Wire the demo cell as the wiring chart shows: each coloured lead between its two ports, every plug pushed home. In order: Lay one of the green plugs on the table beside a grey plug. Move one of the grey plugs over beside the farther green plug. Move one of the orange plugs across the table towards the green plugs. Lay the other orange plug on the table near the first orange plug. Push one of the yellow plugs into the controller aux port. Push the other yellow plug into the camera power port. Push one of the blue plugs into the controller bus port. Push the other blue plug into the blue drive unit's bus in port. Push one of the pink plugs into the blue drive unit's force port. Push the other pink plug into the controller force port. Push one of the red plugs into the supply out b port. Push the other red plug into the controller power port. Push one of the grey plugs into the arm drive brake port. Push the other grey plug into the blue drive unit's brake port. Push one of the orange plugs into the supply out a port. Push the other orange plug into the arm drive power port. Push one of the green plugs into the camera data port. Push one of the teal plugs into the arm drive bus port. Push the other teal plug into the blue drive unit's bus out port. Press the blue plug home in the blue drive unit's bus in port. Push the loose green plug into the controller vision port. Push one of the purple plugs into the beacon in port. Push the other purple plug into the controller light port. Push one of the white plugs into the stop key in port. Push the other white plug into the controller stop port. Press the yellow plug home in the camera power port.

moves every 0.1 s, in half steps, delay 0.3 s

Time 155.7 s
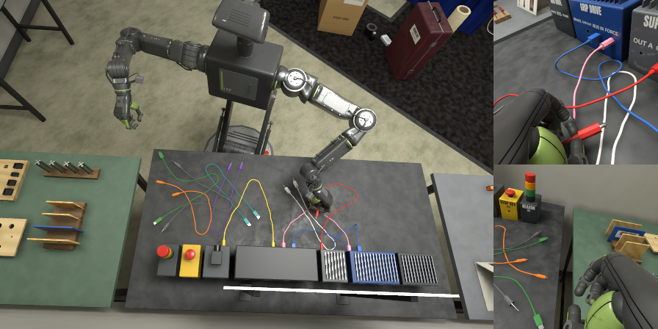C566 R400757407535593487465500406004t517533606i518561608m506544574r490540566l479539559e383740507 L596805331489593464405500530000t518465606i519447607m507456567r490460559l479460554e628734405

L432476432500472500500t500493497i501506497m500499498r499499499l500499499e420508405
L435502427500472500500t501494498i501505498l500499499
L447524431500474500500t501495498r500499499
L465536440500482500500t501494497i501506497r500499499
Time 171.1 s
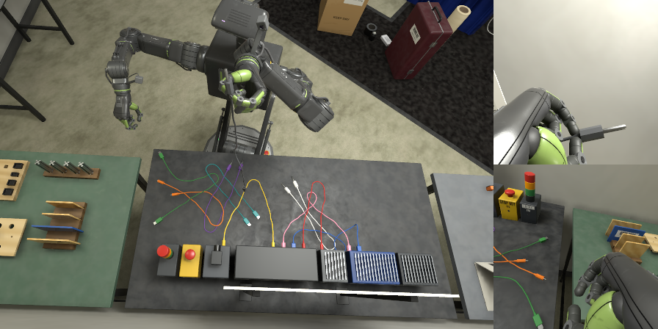C566 R400757407535593487465500406004t517533606i518561608m506544574r490540566l479539559e383740507 L496616339434463435429500571000t517463606i519446608m506455563r490457557l478458551e564683377

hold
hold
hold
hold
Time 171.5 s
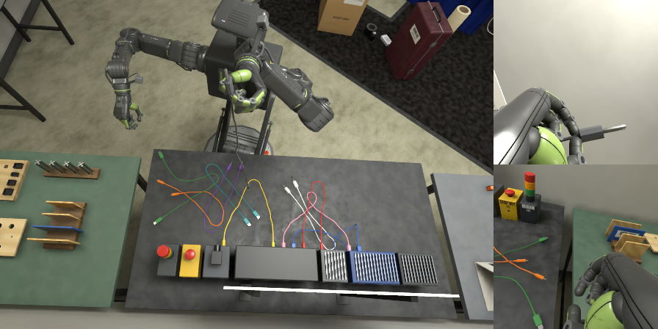C566 R400757407535593487465500406004t517533606i518561608m506544574r490540566l479539559e383740507 L496616339434463435429500571000t517463606i519446608m506455563r490457557l478458551e564683377

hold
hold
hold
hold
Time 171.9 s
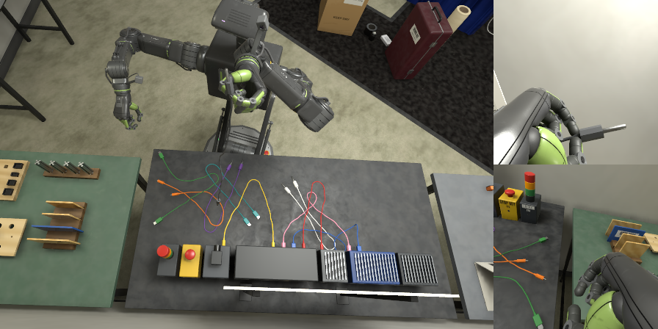C566 R400757407535593487465500406004t517533606i518561608m506544574r490540566l479539559e383740507 L496616339434463435429500571000t517463606i519446608m506455563r490457557l478458551e564683377

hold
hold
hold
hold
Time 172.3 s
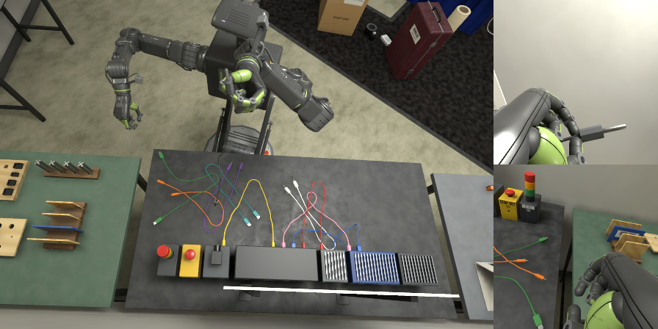C566 R400757407535593487465500406004t517533606i518561608m506544574r490540566l479539559e383740507 L496616339434463435429500571000t517463606i519446608m506455563r490457557l478458551e564683377

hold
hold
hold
B499505500
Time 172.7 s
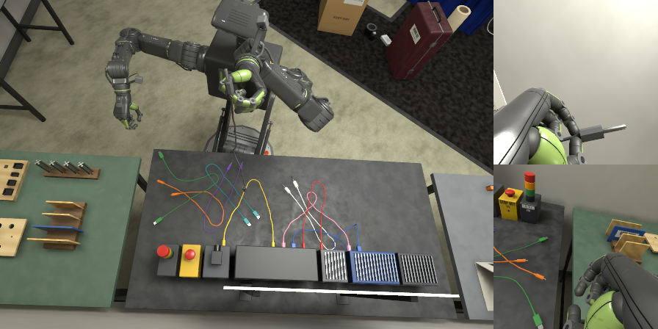C566 R400757407535593487465500406004t517533606i518561608m506544574r490540566l479539559e383740507 L496616339434463435429500571000t517463606i519446608m506455563r490457557l478458551e564683377

B496513500
B494523500
B491532500
B489541500
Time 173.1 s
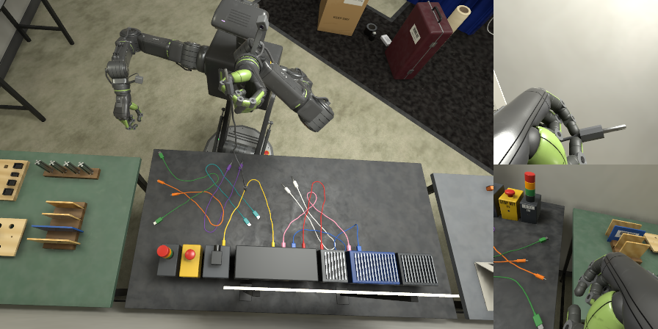C566 R400757407535593487465500406004t517533606i518561608m506544574r490540566l479539559e384740507 L496616339434463435429501571000t517463606i519446608m506455563r490457557l478458551e565683377

B487548500
B485554499
B484559499
B483562500
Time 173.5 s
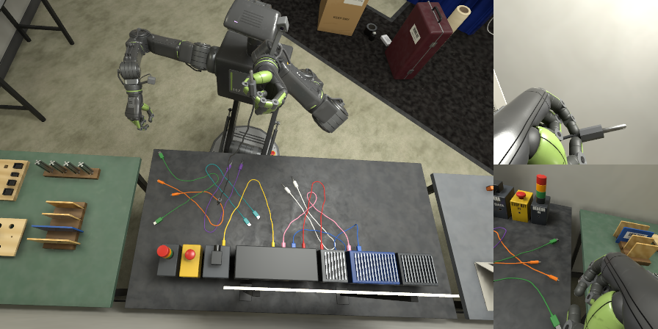C566 R414757407535593487465500406004t517533606i518561608m506544574r490540566l479539559e397740507 L510616339434463434429500571000t517463606i519446608m506455563r490457557l478458551e580684377

B482565500
B481566500
B481566500
B482563500
